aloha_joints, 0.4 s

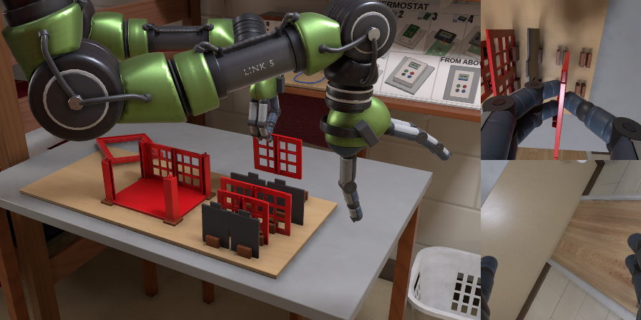R joints 11 10 96 0 -108 0, 592 -319 279, 59 -11 -80, 79 -15 60, 126, tips 0 -75 146, 12 74 147, -12 74 147. L joints -16 16 73 -34 -65 -119, 600 131 187, 1 0 -100, 80 60 0, 0, tips 0 9 143, 12 -7 146, -12 -7 146. Torso joints 829. Base. Camera 122 -867 626, 35 84 -41, 92 -39 -1
[-0.277, 0.271, 1.268, -0.596, -1.134, -2.076, 0.00, 0.000, 0.009, 0.143, 0.012, -0.007, 0.146, -0.012, -0.007, 0.146, 0.192, 0.170, 1.667, 0.003, -1.890, -0.001, 1.00, 0.000, -0.075, 0.146, 0.012, 0.074, 0.147, -0.012, 0.074, 0.147, 0.829, 0.000, 0.000, 0.000]

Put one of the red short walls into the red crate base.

[-0.275, 0.259, 1.389, -0.568, -1.229, -2.147, 0.00, 0.000, -0.013, 0.132, 0.012, 0.012, 0.136, -0.012, 0.012, 0.136, 0.192, 0.171, 1.666, 0.003, -1.890, -0.001, 1.00, 0.000, -0.075, 0.146, 0.012, 0.074, 0.147, -0.012, 0.074, 0.147, 0.829, 0.000, 0.000, 0.000]
